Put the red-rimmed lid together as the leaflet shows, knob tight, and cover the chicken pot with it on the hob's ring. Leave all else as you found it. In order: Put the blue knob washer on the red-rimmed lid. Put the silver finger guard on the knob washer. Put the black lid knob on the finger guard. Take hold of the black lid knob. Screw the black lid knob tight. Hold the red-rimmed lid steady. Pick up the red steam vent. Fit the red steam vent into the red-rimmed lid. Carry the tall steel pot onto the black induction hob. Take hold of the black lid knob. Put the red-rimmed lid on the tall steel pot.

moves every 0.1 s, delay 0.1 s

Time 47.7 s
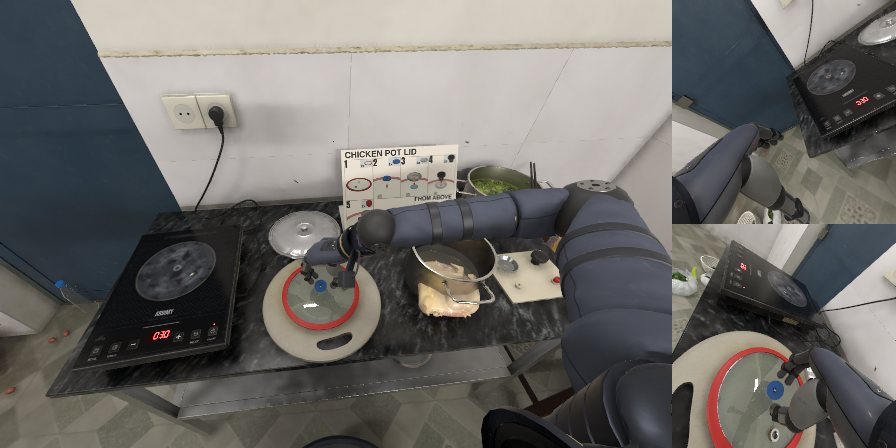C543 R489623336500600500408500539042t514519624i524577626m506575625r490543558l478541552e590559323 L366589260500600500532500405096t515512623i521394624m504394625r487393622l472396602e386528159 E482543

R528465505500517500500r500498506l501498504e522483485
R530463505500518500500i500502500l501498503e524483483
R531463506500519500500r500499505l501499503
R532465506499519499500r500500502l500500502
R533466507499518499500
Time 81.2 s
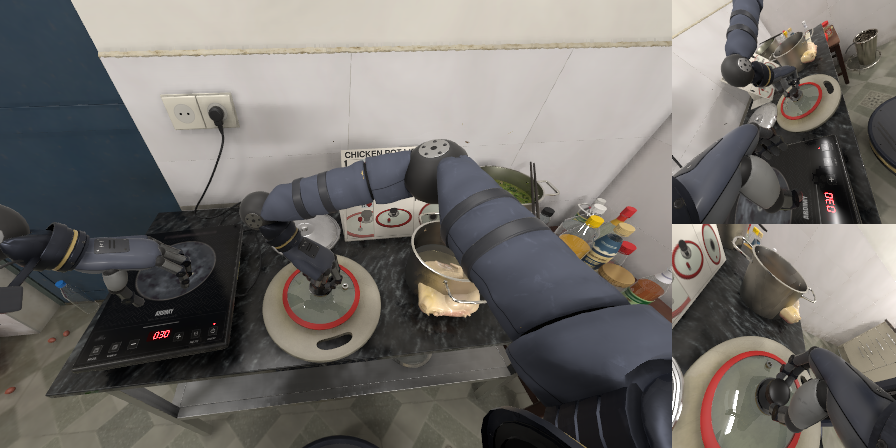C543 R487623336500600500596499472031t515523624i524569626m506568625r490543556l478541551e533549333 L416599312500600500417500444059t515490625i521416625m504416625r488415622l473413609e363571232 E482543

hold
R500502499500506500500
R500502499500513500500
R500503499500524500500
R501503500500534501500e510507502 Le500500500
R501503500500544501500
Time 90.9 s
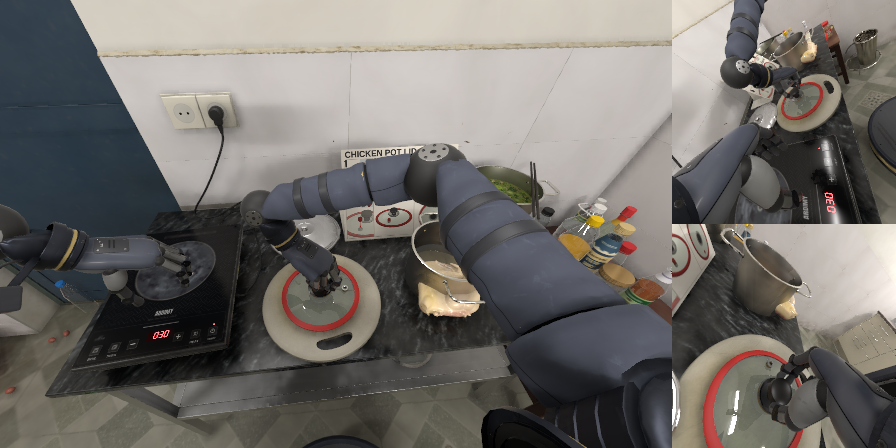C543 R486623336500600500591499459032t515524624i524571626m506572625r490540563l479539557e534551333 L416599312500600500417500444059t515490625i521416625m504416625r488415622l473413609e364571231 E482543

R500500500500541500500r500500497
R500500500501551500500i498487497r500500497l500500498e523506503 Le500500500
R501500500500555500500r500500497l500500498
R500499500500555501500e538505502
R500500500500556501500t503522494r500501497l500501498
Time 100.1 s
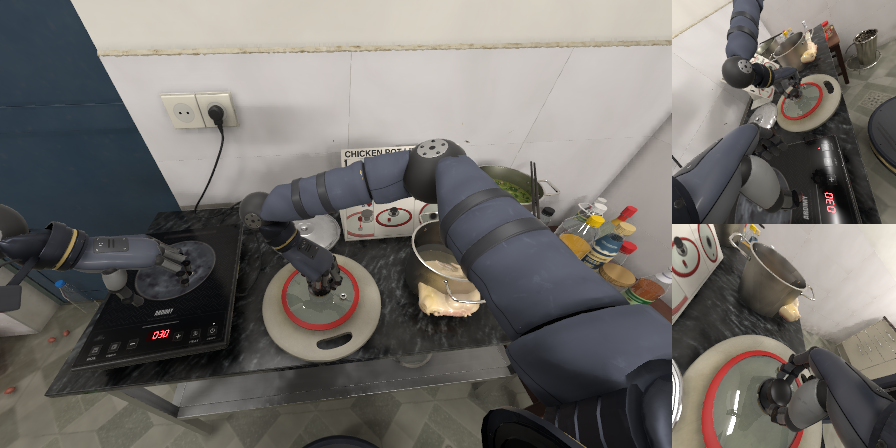C543 R486623336500600500595500469035t515521625i524571626m506571625r490540566l478539559e533548332 L416598312500600500417500444059t515490625i521416625m504416625r488415622l473413609e364570231 E482543

R500500500500510500500t502517496i499495498m500496498r500500497l501501498
R500500500500519500500t502522494i499490498m500491497l501500497
R500499500500529500500r500500497l501500497e509504501
R500499501500541501500t502520495i498488498m500489498r500500497
R500500501500551501500t503520495i498487497m499489497r500500497l500500498e523505504
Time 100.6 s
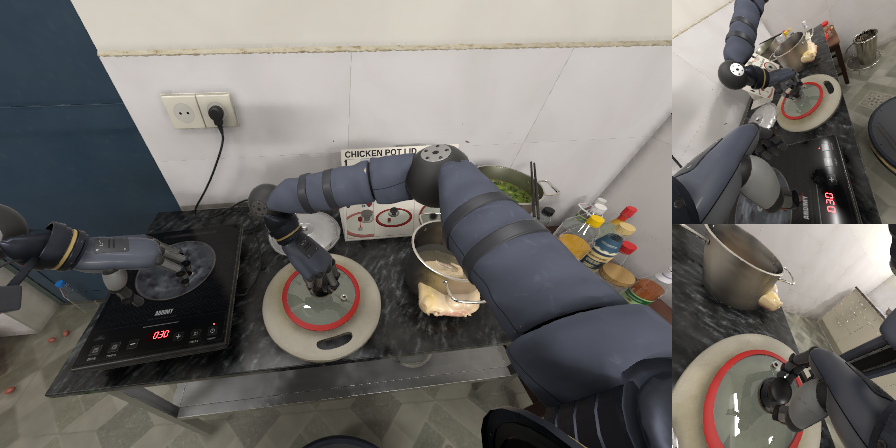C543 R486624336500600500572500431032t514524624i524571625m506571625r490540562l479539556e537552333 L416599312500600500417500444059t515490625i521416625m504416625r488415622l473413609e364570231 E482543

R501500500500555500500r500500497l500500498
R501500500500555500500t503521494r500500497l500500498
R501500500500555501500e545502500
R500500500500556501500m500491497r500501498l500501498
R500500500500556500500e550495494
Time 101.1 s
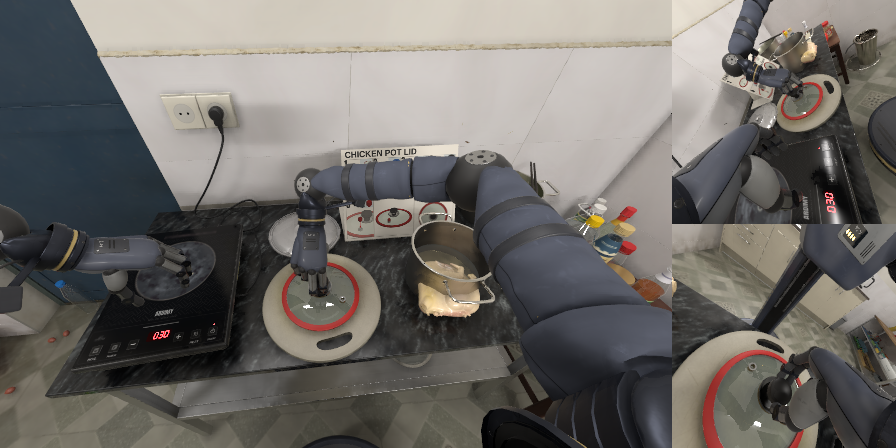C543 R486624336500600500489500401031t514524624i524571625m505570625r491540559l479539553e552554334 L416599312500600500417500444059t515490625i521416625m504416625r488415622l473413609e363570231 E482543

R501500499500556500500
R501500499501556501500r499501499l500501499e547488488
R500500499501554501500
R500500499501545501500
R500500499500537501500r500501499l500501499e515475492
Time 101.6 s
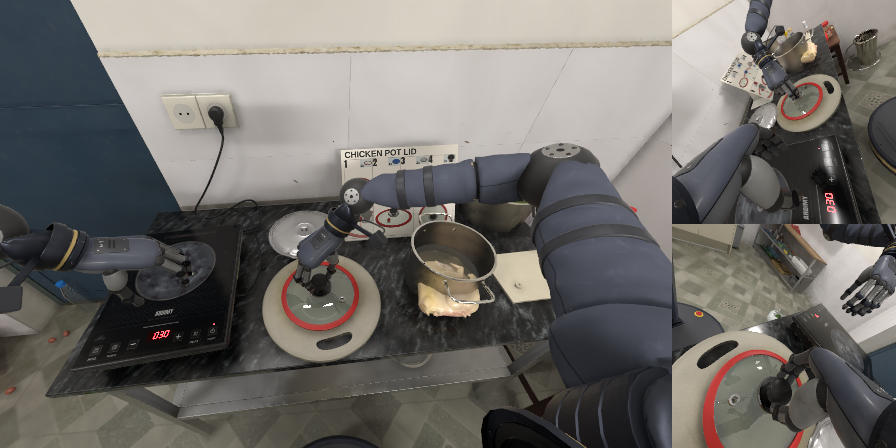C543 R486624336500600500407500463031t514524624i524570625m506570625r490541557l478541551e578547329 L416599312500600500417500444059t515490625i521416625m504416625r488415622l473413609e363570231 E482543

R500500499500533500500
R499500499500528500500
R500500499500521500500e484462498
R501500499500517500500e482466498
R501500499500516500500e488479498
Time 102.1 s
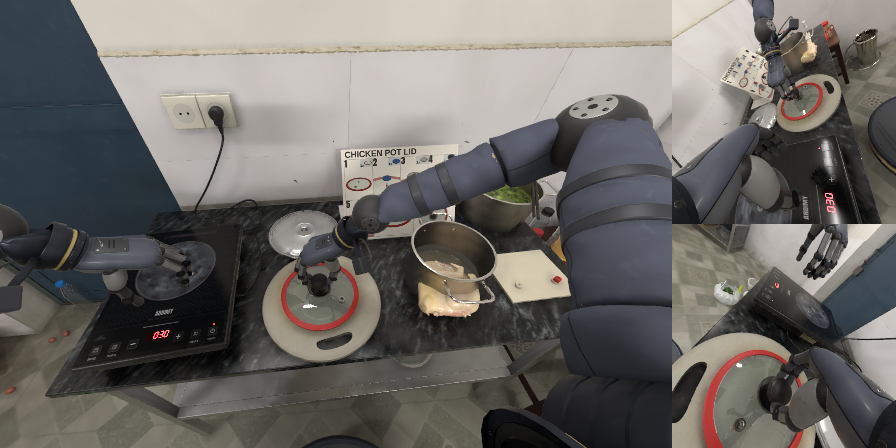C543 R486624336500600500400500506031t514524624i524570625m506570625r490542556l478542551e576532327 L416599312500600500417500444059t515490625i521416625m504416625r488415622l473413609e363571231 E482543

R500500499500515500500
R500500499500515500500
R500500500500516500500e519530501
R500501500500521500500e519540501
R500501500500534499500e515551502
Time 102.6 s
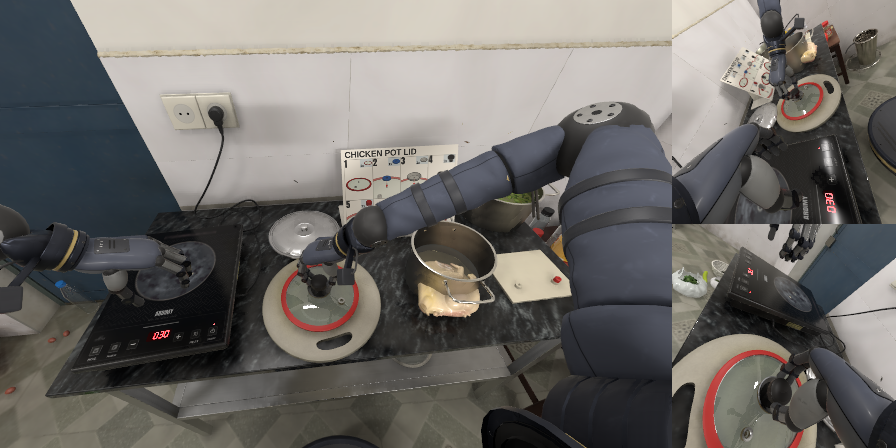C543 R486624335500600500408500539031t514524624i524570625m506570625r490542556l478542551e580538327 L416599312500600500417500444059t515490625i521416625m504416625r488415622l473413609e363570231 E482543

R501501501500547500500t505521494r500501499
R501501502500554500500
R500500501500556500500
R499501500500556500500e451518514
R499501500500556499500e444510513 Le501504502
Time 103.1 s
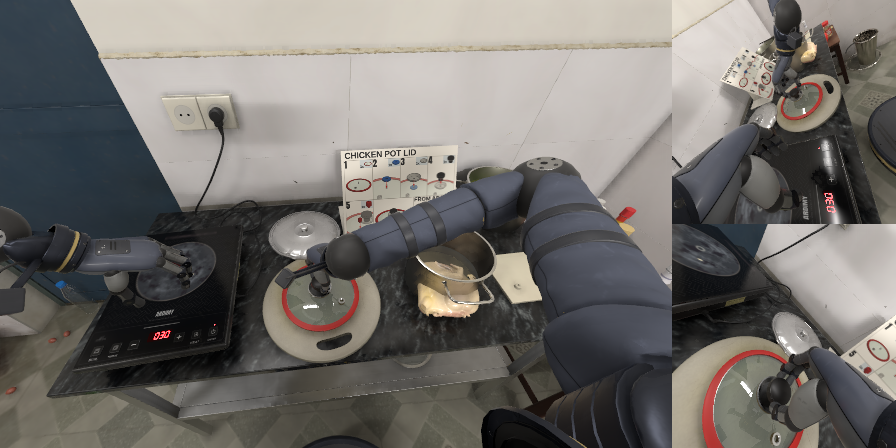C543 R487624335499600500478500598031t516524624i524570625m506570624r490543555l478542550e569556332 L416600312500600500417500444059t515490625i521416625m504416625r488415622l473413609e363571231 E482543

R499500500500556498500e442509509
R499500500500556498500e445497506
R499501499500556499500e447481503
R500501499500553499500e453473499 Le500501500
R500500499499543499500t502522494e465475497
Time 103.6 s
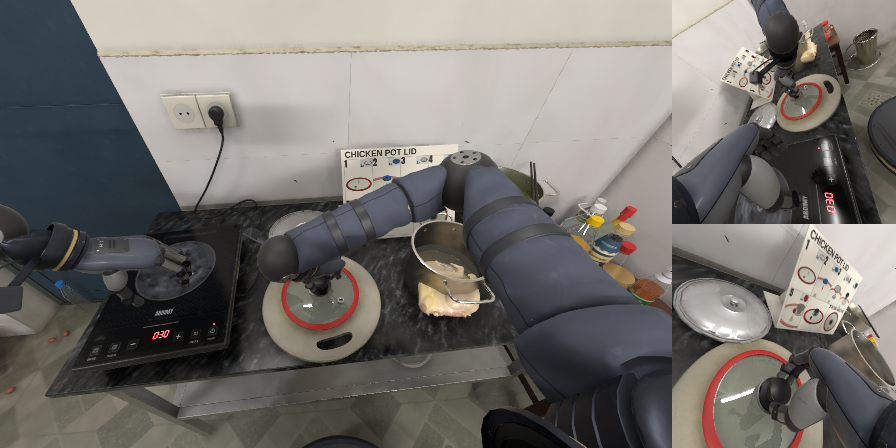C543 R486623336499600501571500570031t516524624i524570625m506570624r490543555l478542550e542551334 L416599312500600500417500444059t515490625i521416625m504416625r488415622l473413609e364571231 E482543

R500500499499530499500e477482497
R500500499499515499500
hold
hold
R500500500500500500500
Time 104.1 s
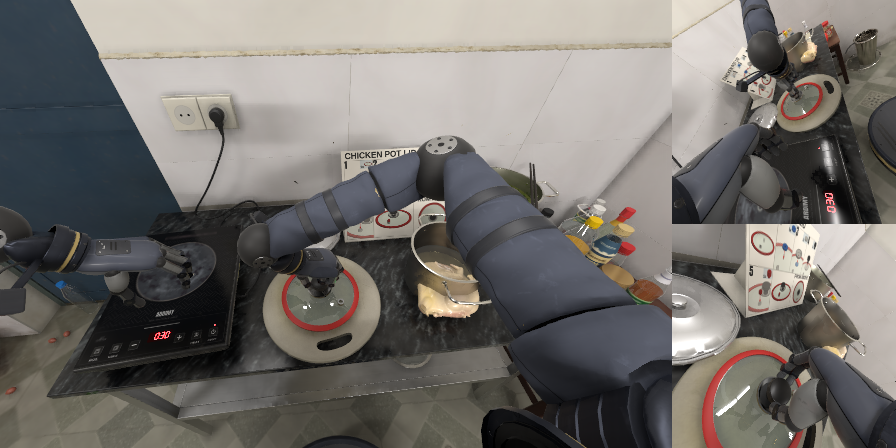C543 R486624335500600500588500548031t515524624i524570625m506570624r490543555l478542550e536547333 L416600312500600500417500444059t515490625i521416625m504416625r488415622l473413609e364571231 E482543

Rt501515496i499492498m500494498
R501500500500498500500t500504500i500498500m500498500
R501501500500495500500t500499500i500501500m500501500
R500500500500490500500t500498500i500502500m500502500
R500500501500481500500t500497500i500503500m500504500e506492500
R501500501500466500500t500495500i500504500m500505500r500500501
R501500500500453500500t500493500i500506500m500507500r500499502l500499501e522482500
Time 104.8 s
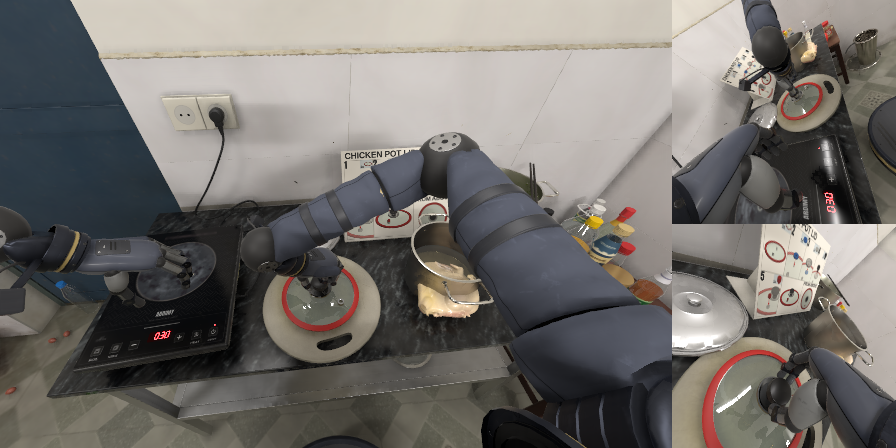C543 R486624336500600500579500561037t516521624i524573625m505572625r490543555l478542550e537545333 L416599312500600500417500444059t515490625i521416625m504416625r488415622l473413609e364571231 E482543

R500500500500448500500t500495500i500504500m501504500r500498506l501498505
R500500499500447500500r500499504l501497505e535483498
R501500499500447501500m501501500r500499507l501498506
R501499500500447501500e546487493
R501499500500448500500r500499504l500500503e552499492
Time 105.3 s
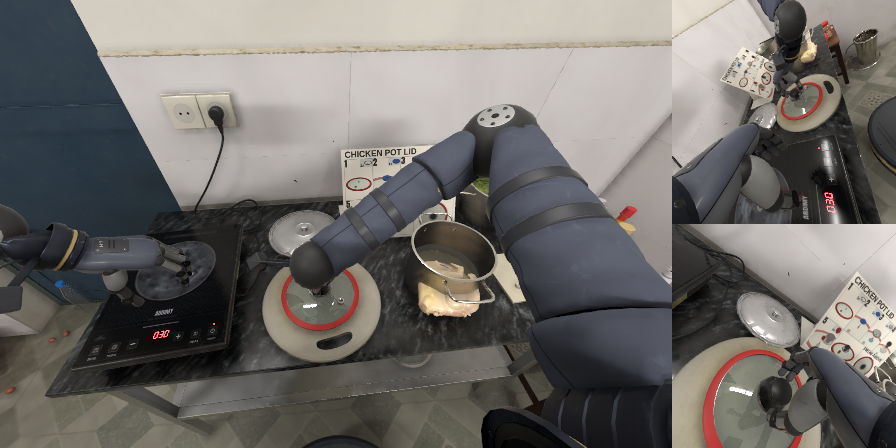C543 R486624335500600500488500599049t515515624i524578625m507578625r490541563l479539557e559535332 L416599312500600500417500444059t515490625i521416625m504416625r488415622l473413609e364571231 E482543

R500500500500449500500r500500502e554512490
R500501501499449501500l500500502
R501500501499450501500
R500498501500465501500
R499498501500481501500
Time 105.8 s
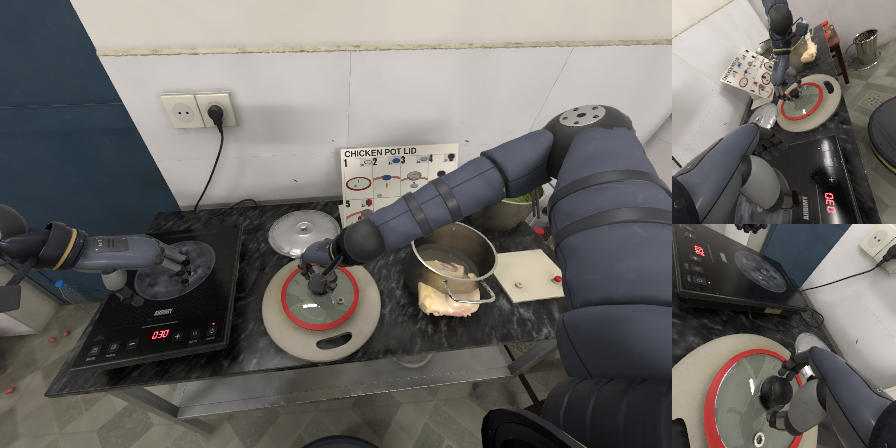C543 R486624335501600500417501556049t515514624i524578625m507579625r490540566l479539560e575534327 L416598312500600500417500444059t515490625i521416625m504416625r488415622l473413609e363571231 E482543

R499500501499489501500
R500500501499490501500
R501500501500490500500
R500500500500490500500
R500500500500491500500
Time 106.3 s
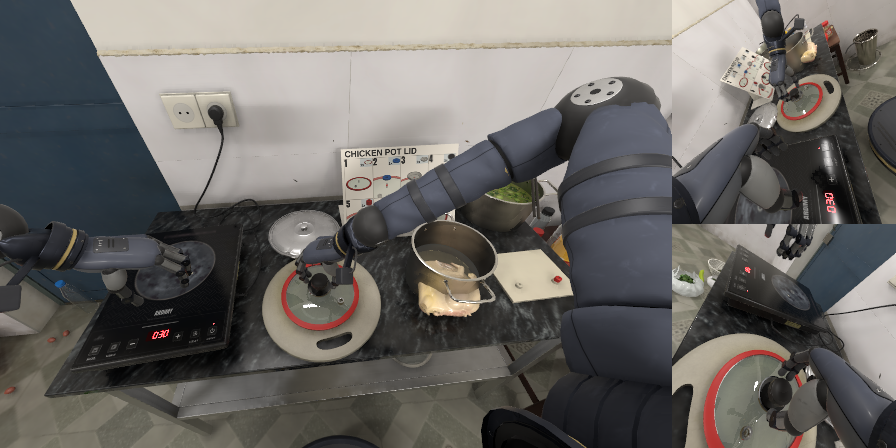C543 R486623335500600500404500529049t515514624i524578625m507579625r490540566l479539560e571525326 L416598312500600500417500444059t515490625i521416625m504416625r488415622l473413609e363571231 E482543

R500500500500490500500e486484499
R500500501500490500500e493493500
R500499501500490500500e502504501
R500500500500487500500
R499500500500483500500
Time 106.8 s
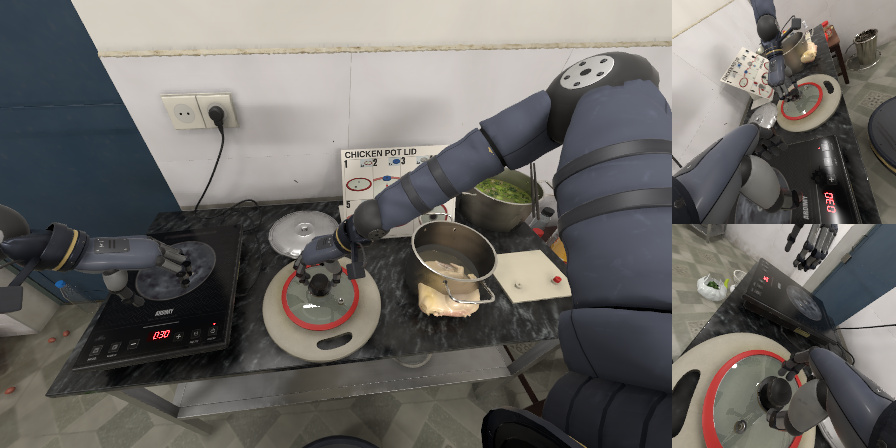C543 R486624336500600500401500511049t515514624i524578625m507579625r490540566l479539560e571525326 L416599312500600500417500444059t515490625i521416625m504416625r488415622l473413609e364571231 E482543

R501501500500479500500e531550503
R501500500500478500500e520546502
R501500500500478500500
R500500500500472500500
R500500500500463500500
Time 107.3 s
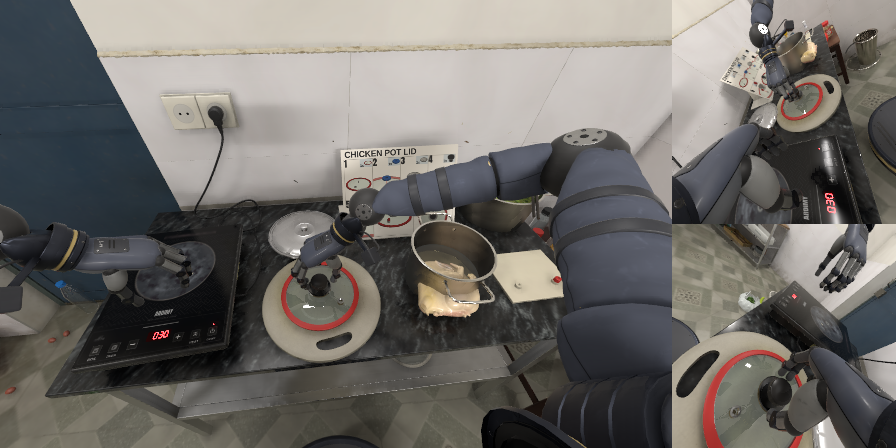C543 R486624336500600500403500477049t515514624i524578625m507579625r490540566l479539560e579544328 L416599312500600500417500444059t515490625i521416625m504416625r488415622l473413609e363571231 E482543

R500500500500455500500
R500500500500450500500e463514512
R499500499500447500500
R499500499500446500500e451505510
R500501500500446500500
